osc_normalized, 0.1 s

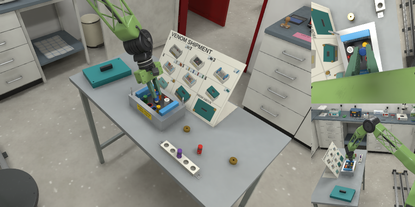R 965 -161 128, 20 -40 -89, -91 -43 -1, 17. Base. Camera 721 -900 818, 22 70 -68, 95 -31 -1

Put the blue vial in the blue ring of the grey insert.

[-0.007, 0.014, -0.063, 0.000, 0.000, 0.000, 1.00, 0.000, 0.000, 0.000]
